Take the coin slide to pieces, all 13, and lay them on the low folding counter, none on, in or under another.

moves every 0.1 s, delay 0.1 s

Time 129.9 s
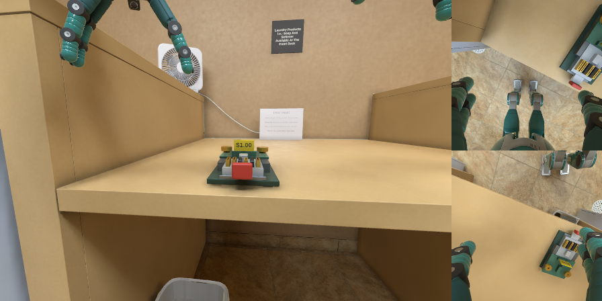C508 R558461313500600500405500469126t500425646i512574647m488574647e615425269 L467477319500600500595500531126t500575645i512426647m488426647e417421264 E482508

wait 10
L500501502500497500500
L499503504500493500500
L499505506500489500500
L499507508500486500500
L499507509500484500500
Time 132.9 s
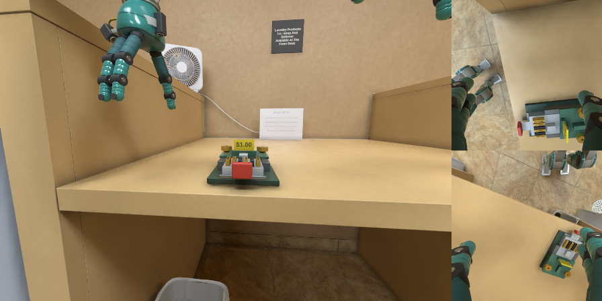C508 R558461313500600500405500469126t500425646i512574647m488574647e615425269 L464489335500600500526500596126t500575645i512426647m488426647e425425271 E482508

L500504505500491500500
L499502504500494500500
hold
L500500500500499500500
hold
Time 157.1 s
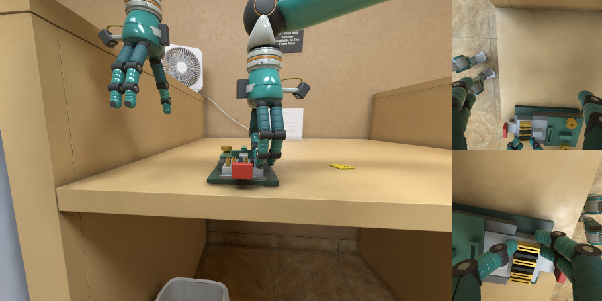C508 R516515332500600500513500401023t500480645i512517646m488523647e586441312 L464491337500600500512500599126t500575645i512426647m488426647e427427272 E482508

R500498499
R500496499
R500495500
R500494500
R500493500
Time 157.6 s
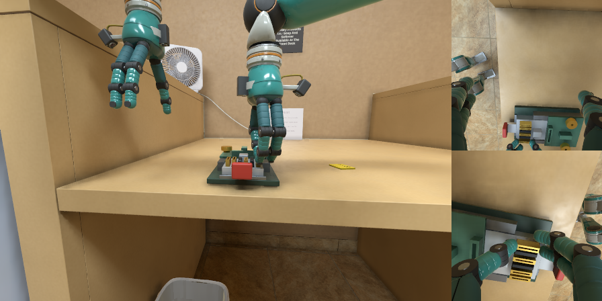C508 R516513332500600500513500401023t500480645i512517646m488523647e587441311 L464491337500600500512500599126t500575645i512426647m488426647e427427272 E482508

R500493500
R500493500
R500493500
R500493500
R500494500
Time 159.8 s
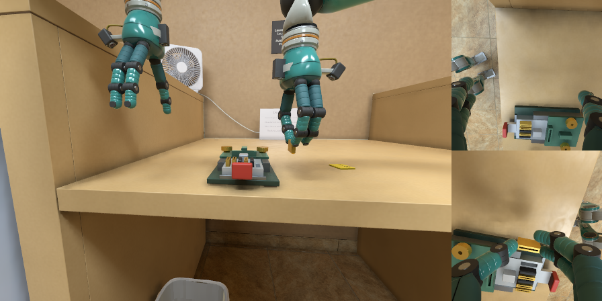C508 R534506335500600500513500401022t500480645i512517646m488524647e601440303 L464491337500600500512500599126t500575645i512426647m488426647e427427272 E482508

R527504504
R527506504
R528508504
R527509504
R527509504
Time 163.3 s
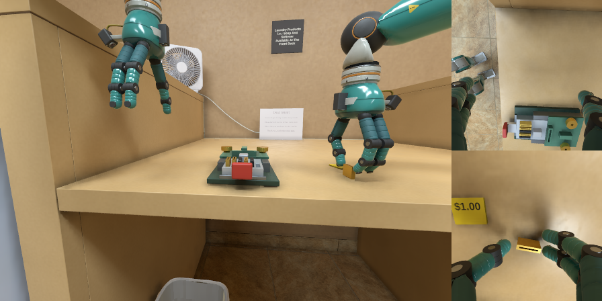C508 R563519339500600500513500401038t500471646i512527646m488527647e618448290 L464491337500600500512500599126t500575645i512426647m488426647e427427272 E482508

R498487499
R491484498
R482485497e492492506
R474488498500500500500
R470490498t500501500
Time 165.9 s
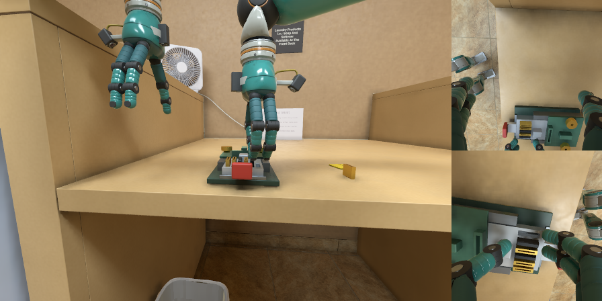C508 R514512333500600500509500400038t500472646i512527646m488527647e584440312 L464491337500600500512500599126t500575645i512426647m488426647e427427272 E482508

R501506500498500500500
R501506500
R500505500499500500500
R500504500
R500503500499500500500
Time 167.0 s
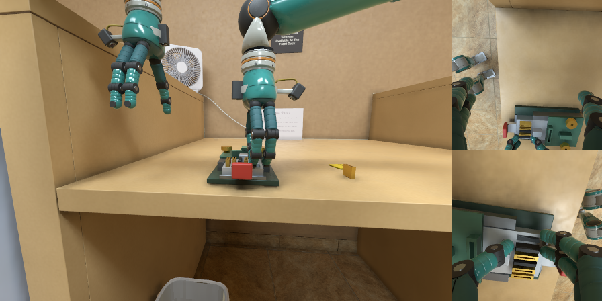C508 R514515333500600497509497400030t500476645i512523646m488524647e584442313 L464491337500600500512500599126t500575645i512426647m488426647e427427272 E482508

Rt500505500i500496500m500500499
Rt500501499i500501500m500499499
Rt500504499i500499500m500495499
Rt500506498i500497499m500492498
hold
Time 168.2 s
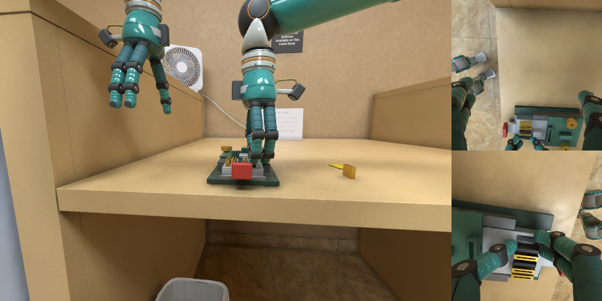C508 R514515333500600497509497400023t500479645i512517645m488523647e584442313 L464491337500600500512500599126t500575645i512426647m488426647e427427272 E482508

R500493500
R500492500
R500492500
R500492500
R500492500
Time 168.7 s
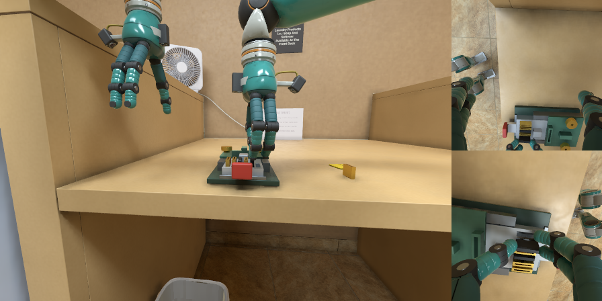C508 R514512332500600497509497400023t500479645i512517645m488523647e584441312 L464491337500600500512500599126t500575645i512426647m488426647e427427272 E482508

R500493500
R500494500
R500495500
R500496500
hold
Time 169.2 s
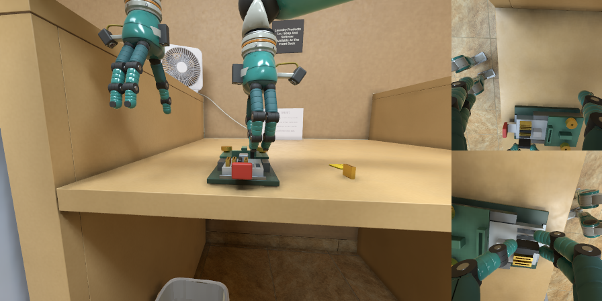C508 R514508332500600497509497400023t500479645i512517645m488523647e585439312 L464491337500600500512500599126t500575645i512426647m488426647e427427272 E482508

hold
R500500500
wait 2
R506500498
R513499497
R521498495e519497490
R526497493
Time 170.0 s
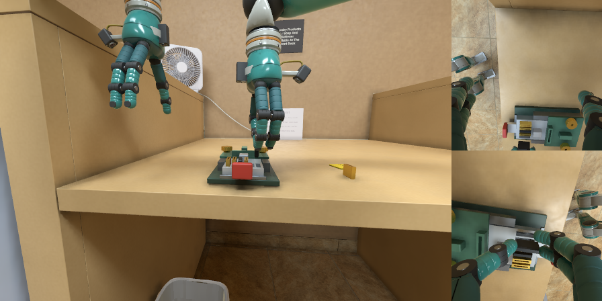C508 R517508332500600497509497400023t500479645i512517645m488523647e587439310 L464491337500600500512500599126t500575645i512426647m488426647e427427272 E482508

R528497492
R528498492
R528498493
R528499493
R528501493
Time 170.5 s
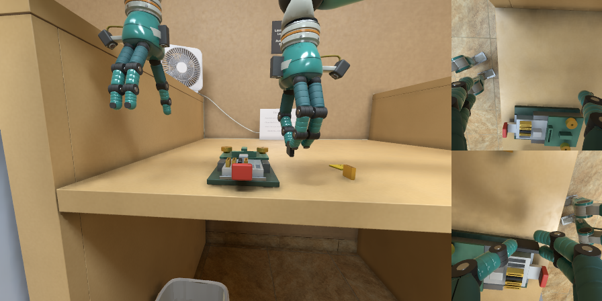C508 R531507328499600497509497400023t500479645i512517645m488523647e601440303 L464492337500600500512500599126t500575645i512426647m488426647e427427272 E482508

R528503493
R527506493
R527509492
R528510492
R528509493
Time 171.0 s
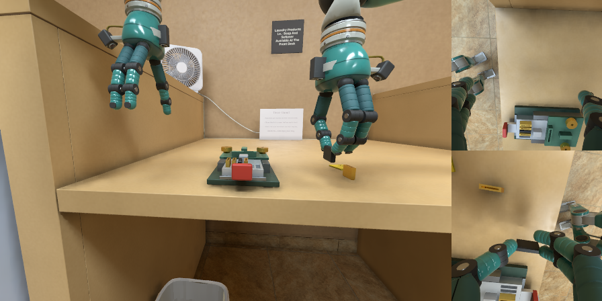C508 R546509324499600497509497400023t500479645i512517645m488523647e614444293 L464491337500600500512500599126t500575645i512426647m488426647e427427272 E482508

R527509493
R525509494
R518511496
R510513497
R504513499
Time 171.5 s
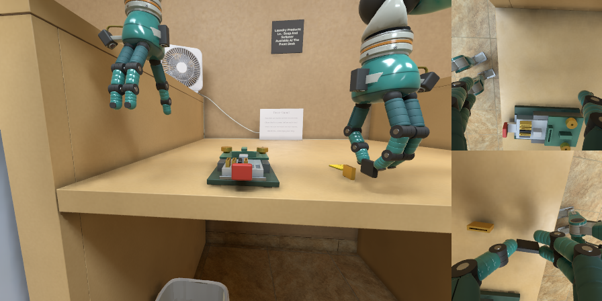C508 R560514320499600497509497400023t500479645i512517645m488523647e623448282 L464491337500600500512500599126t500575645i512426647m488426647e427427272 E482508

R501511500
R500508500
R500504500
R500503500
hold
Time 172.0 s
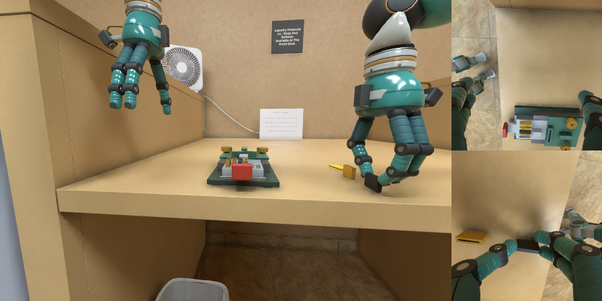C508 R561519320500600497509497400023t500479645i512517645m488523647e623449282 L464491337500600500512500599126t500575645i512426647m488426647e427427272 E482508

hold
Rt500504499m500494499
Rt500501500m500498500
Rt500499500i500501500m500501500
Rt500498500i500502500m500502500
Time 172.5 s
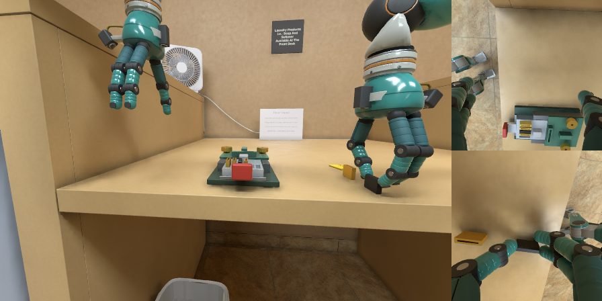C508 R561520320500600497509497400023t500479645i512517645m488523647e623449282 L464491337500600500512500599126t500575645i512426647m488426647e427427272 E482508

R500501500
hold
Rt500498500i500504500m500502500
Rt500497500i500505501m500500499
Ri500505501
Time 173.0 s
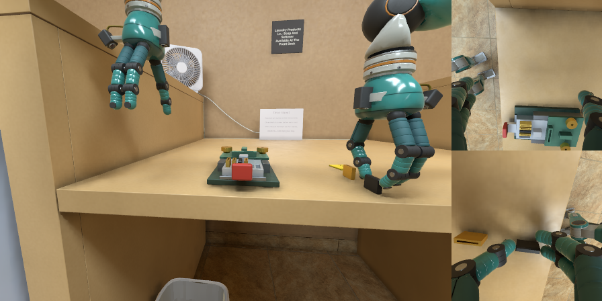C508 R561520320500600497509497400028t500477645i512519645m488525647e623449282 L464491337500600500512500599126t500575645i512426647m488426647e427427272 E482508

Ri500504501m500499500
Rt500496500i500506500m500503500
Rt500496500m500504500
Rt500496500i500504500
Rt500498500
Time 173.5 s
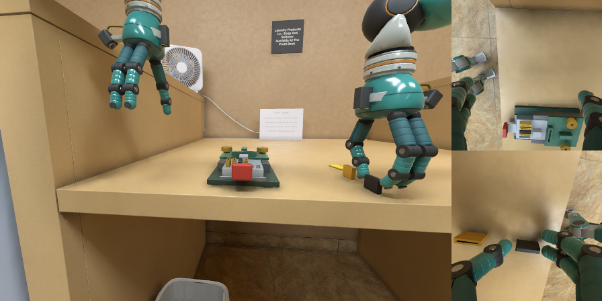C508 R561520320500600497509497400038t500472645i512527646m488527647e623449282 L464491337500600500512500599126t500575645i512426647m488426647e427427272 E482508

hold
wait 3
R500493500
R498486500500501500500
R491484501500502500500
R483485503500504500500t500501500
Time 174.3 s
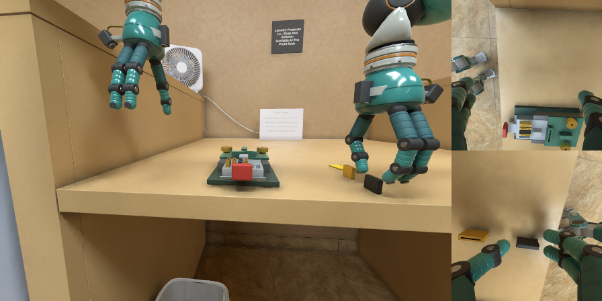C508 R561517320500600497508497400041t500470645i512528646m488529646e623449282 L464491337500600500512500599126t500575645i512426647m488426647e427427272 E482508

R476487505500506500500
R472491506500507500500
R470493507500507500500m500499500e478489522
R469493508500507500500m500499500
R469492508501508500500i500499500
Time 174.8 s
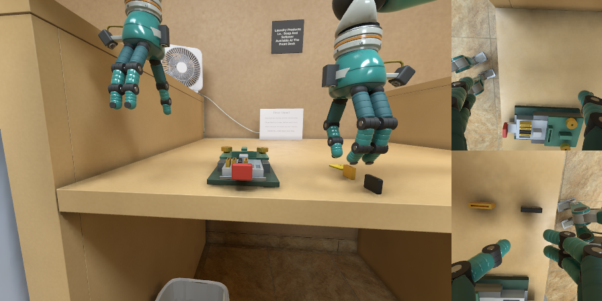C508 R548511323499600497498497400040t500471645i512529646m488529646e615445292 L464492337500600500512500599126t500575645i512426647m488426647e427427272 E482508

R470494508501507500500i500500501
R470494508500507500500t500504500i500497500m500497500
R470495507500507500500t500501500i500500501m500500501
R469497507500507500500i500499500m500500501
R469499507500507500500m500501500
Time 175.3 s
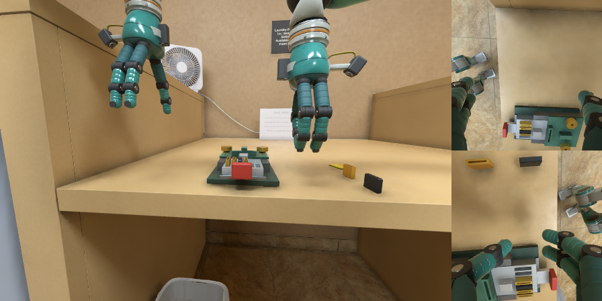C508 R531507327500600497484497401037t500473645i512527647m488527647e601440303 L464491337500600500512500599126t500575645i512426647m488426647e427427272 E482508

R469501507501506500500m500499499e471493514
R469502507501506500500
R470501507500506500500
R470501507500506500500
R470502507501506500500
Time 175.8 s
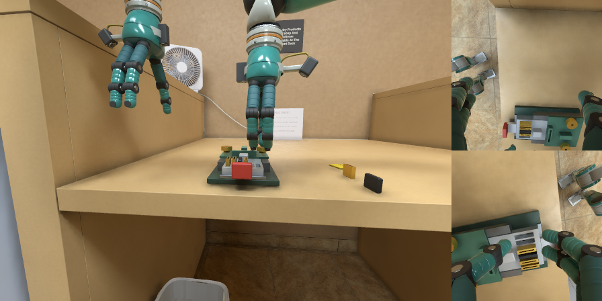C508 R514507331500600498472498404038t500472645i512527647m488527646e585438311 L464491337500600500512500599126t500575645i512426647m488426647e427427272 E482508

R470502507501506500500
R475504505500505500500
R482506504500503501500
R491508502
R498508501501501500500
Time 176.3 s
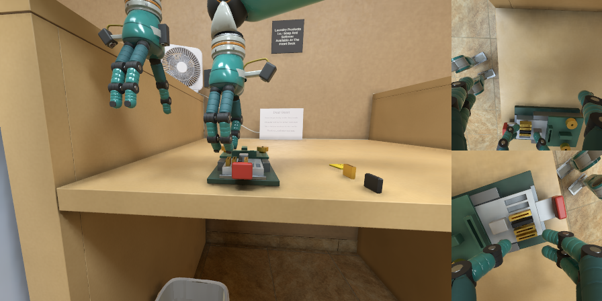C508 R500509334500600498463498407038t500472645i512527647m488527646e572438315 L464491337500600500512500599126t500575645i512426647m488426647e427427272 E482508

R500506500
R500502500500500500500
hold
hold
R500502500
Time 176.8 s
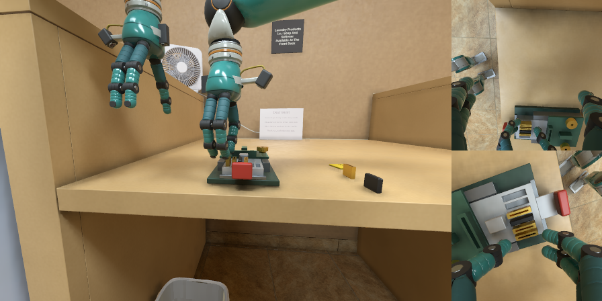C508 R500512334500600498463498407038t500472645i512527647m488527646e571439316 L464491337500600500512500599126t500575645i512426647m488426647e427427272 E482508

R500503500i500499500
R500505500t500501500
R500505500
R500505500
R500504500
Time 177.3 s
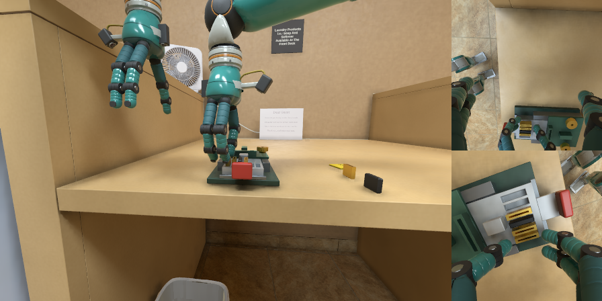C508 R500514334500600498463498407036t500473645i512527647m488527646e570440316 L464491337500600500512500599126t500575645i512426647m488426647e427427272 E482508

R500504500
R500503500
hold
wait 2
Rt500505500i500494500m500492500
Rm500490500
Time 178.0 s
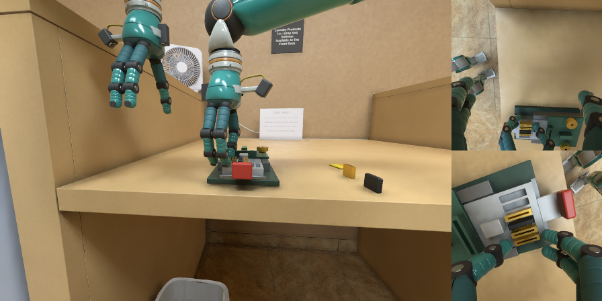C508 R500515334500600498463498407036t500473645i512526647m488527646e570441316 L464491337500600500512500599126t500575645i512426647m488426647e427427272 E482508

Rt500505500i500494500m500496500
Rt500505500i500499499m500496500
Rt500502499i500497499m500499500
Rt500504498i500494498m500497499
Rt500505498i500492498m500497499
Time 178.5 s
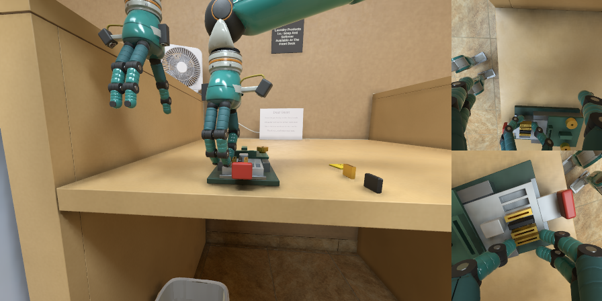C508 R500515334500600498463499407025t500478646i512523647m488519646e570441316 L464491337500600500512500599126t500575645i512426647m488426647e427427272 E482508

Rm500497499
hold
Rt500505499
hold
Rm500499500
hold
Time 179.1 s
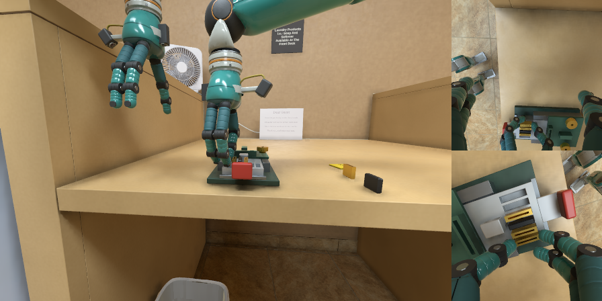C508 R500515334500600498463499407023t500479645i512522647m488515645e570441316 L464491337500600500512500599126t500575645i512426647m488426647e427427272 E482508

R500499500
R500498500
R500495500
R500493500e500494498
R500492500
R499492499
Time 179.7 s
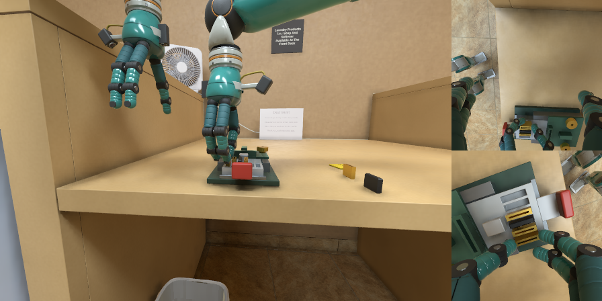C508 R500513334500600498463499407022t500479645i512522647m488515645e571440316 L464491337500600500512500599126t500575645i512426647m488426647e427427272 E482508

R500493499
R500492500
R500493500
R500494500
R500495500
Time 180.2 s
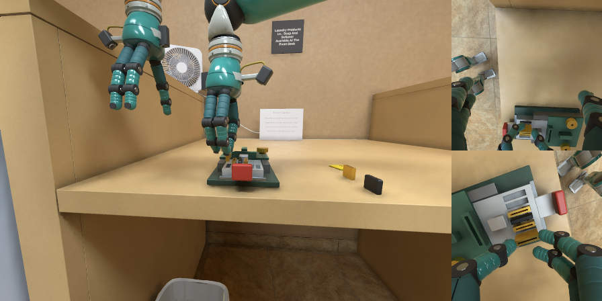C508 R500510334500600498463499407022t500479645i512522647m488515645e571438315 L464492337500600500512500599126t500575645i512426647m488426647e427427272 E482508

R500496500
hold
R500499500
hold
hold
R506500501
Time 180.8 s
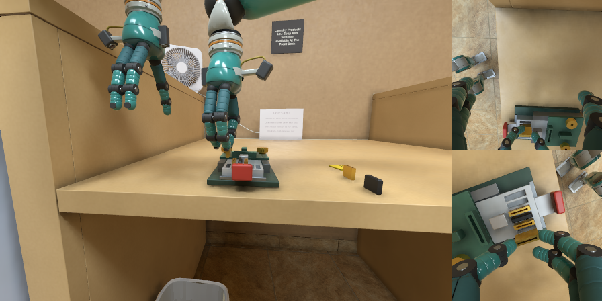C508 R500508334500600498463498407022t500479645i512522647m488515645e571438315 L464492337500600500512500599126t500575645i512426647m488426647e427427272 E482508

R513499502
R522498503
R527498503
R530498503
R530498504
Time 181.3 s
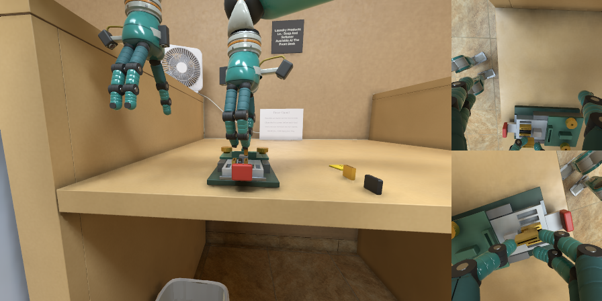C508 R510508335500600498463498407022t500479645i512522647m488515645e578438313 L464492337500600500512500599126t500575645i512426647m488426647e427427272 E482508

R530498504
R530499504
R530501504e522501489
R529504505
R529506505
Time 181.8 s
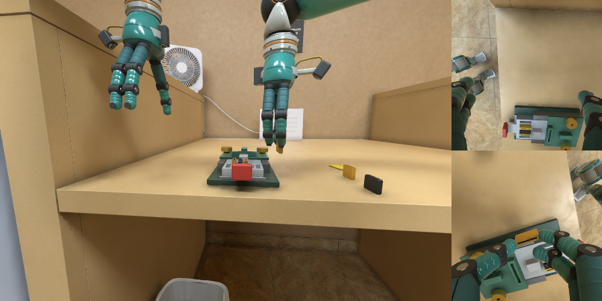C508 R526507338500600498463498407022t500479645i512522647m488515645e592439308 L464492337500600500512500599126t500575645i512426647m488426647e427427272 E482508

R529508504
R529509504
R528509503
R528509503
R527509503
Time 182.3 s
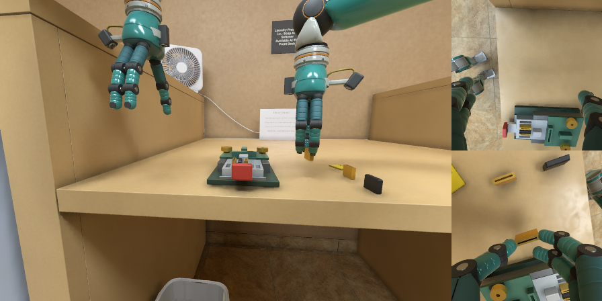C508 R541512340500600498463498407022t500479645i512522647m488515645e603443302 L464491337500600500512500599126t500575645i512426647m488426647e427427272 E482508

R520511502
R512513501
R505513501
R501510500
R499507500
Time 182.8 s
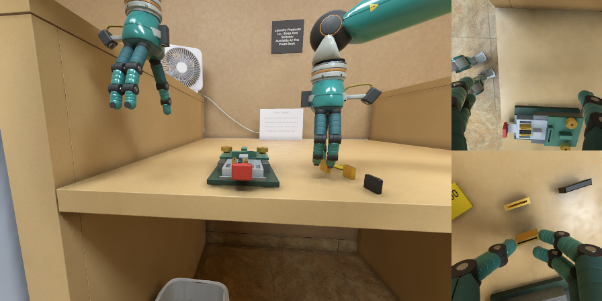C508 R549518341500600498463498407022t500479645i512522647m488515645e609446298 L464491337500600500512500599126t500575645i512426647m488426647e427427272 E482508

R499504500
R500502501
R500502500
hold
Rt500504499i500494499
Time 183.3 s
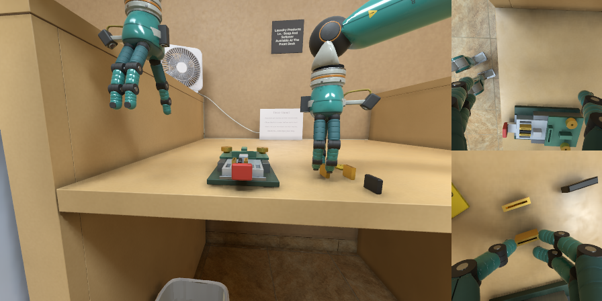C508 R549520341500600498463498407022t500479645i512522647m488515645e609446299 L464491337500600500512500599126t500575645i512426647m488426647e427427272 E482508

Rt500501500i500498500
Rt500499500i500501500m500501500
Rt500498500i500502500m500502500
hold
Rm500502500
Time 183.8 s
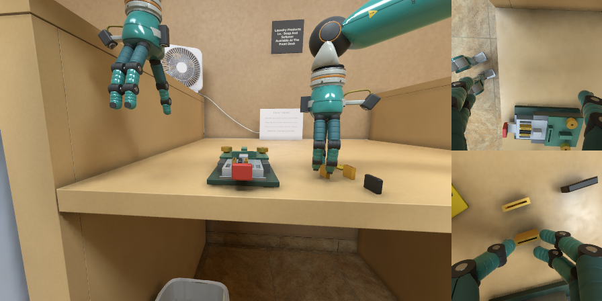C508 R549520341500600498463498407026t500477645i512524647m488516645e609446299 L464491337500600500512500599126t500575645i512426647m488426647e427427272 E482508

Rt500497500i500502500m500505501
Ri500501500m500507501
Rt500498500i500500499m500507501
hold
Rt500497500i500503499m500506500
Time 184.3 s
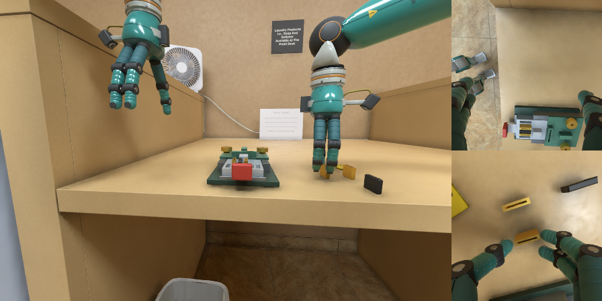C508 R549520341500600498463499407032t500474645i512525647m488523646e609446299 L464491337500600500512500599126t500575645i512426647m488426647e427427272 E482508

Rt500496500i500504500m500505500
Rm500504500
hold
hold
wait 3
R500494500
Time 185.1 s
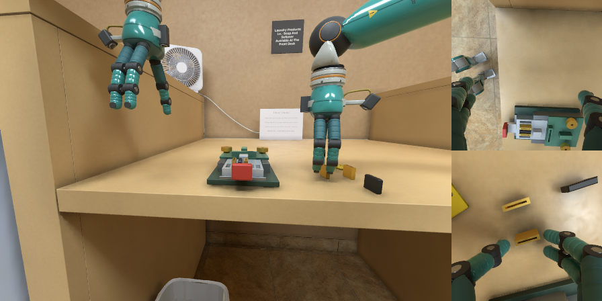C508 R549520341500600498463499407041t500470645i512529646m488529646e609446299 L464491337500600500512500599126t500575645i512426647m488426647e427427272 E482508

R498487499
R492483498e496492500
R485484497t500501500i500499500
R476486497500499500500i500499500
R472489496
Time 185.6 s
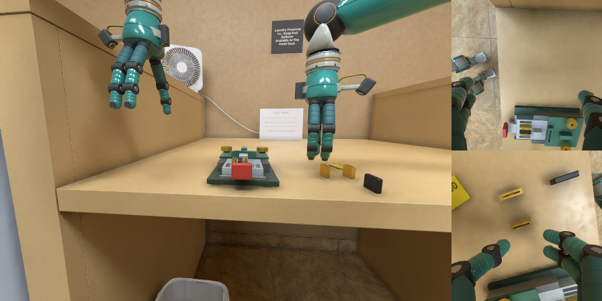C508 R544513340500600499463499407040t500471645i512528646m488529646e607444299 L464491337500600500512500599126t500575645i512426647m488426647e427427272 E482508

R470491496500499500500m500499500
R470492496500499500500m500500501
R470493496m500499500
R469494496500499500500e477492511
R469496496
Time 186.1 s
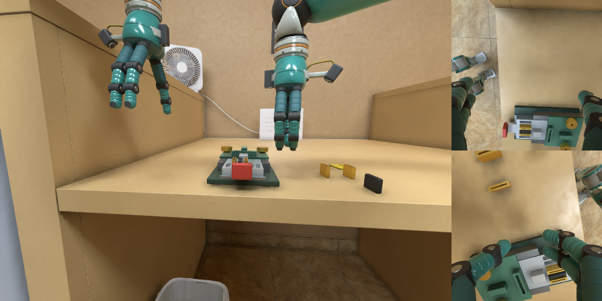C508 R528508338500600499465499407039t500471645i512528646m488528647e596441306 L464491337500600500512500599126t500575645i512426647m488426647e427427272 E482508

R470498496500499500500
R470501496t500504499i500497499m500497499
R470502496t500501500i500500501m500500501
R470502496500499501500t500503500i500498500m500498500
R470502496t500499500i500500501m500500501e474497507
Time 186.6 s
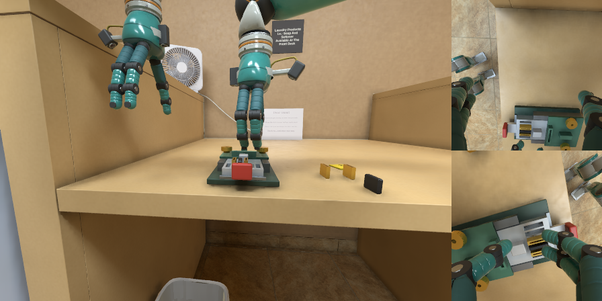C508 R512508335500600498466499406037t500473645i512527647m488527647e583438312 L464491337500600500512500599126t500575645i512426647m488426647e427427272 E482508

R476504496t500499500
R484506498
R492508499
R497509499
R500506500
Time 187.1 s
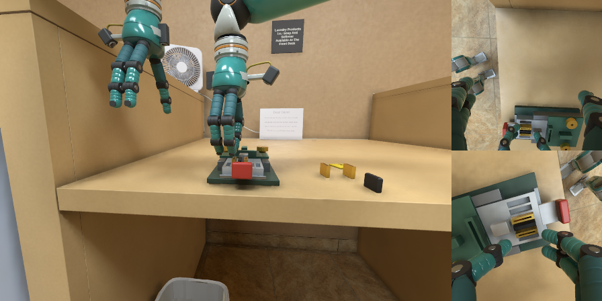C508 R502511334500600498466498406037t500472645i512527647m488527647e573438315 L464491337500600500512500599126t500575645i512426647m488426647e427427272 E482508

hold
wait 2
R500501500
R500503500
R500505499
R500506499
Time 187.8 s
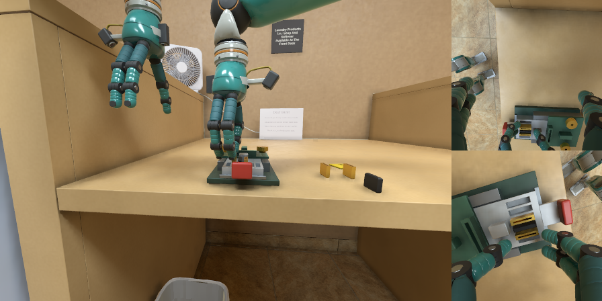C508 R502512334500600499466499406037t500472645i512527647m488527647e573439315 L464491337500600500512500599126t500575645i512426647m488426647e427427272 E482508

R500506500
R500505500
R500503500
R500502500
hold
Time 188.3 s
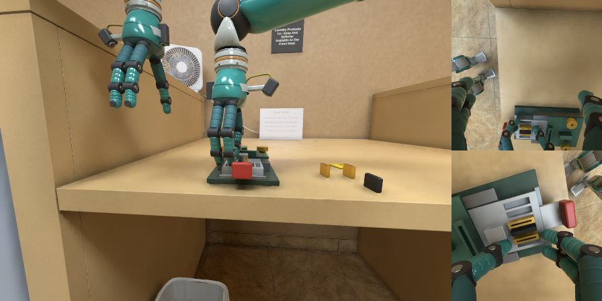C508 R502515334500600499467498406037t500472645i512527647m488527647e573440316 L464491337500600500512500599126t500575645i512426647m488426647e427427272 E482508

hold
hold
Rt500508500i500494499m500494499
Rt500510500
Rt500504500i500494499m500494499
Rt500499500i500499500m500495500
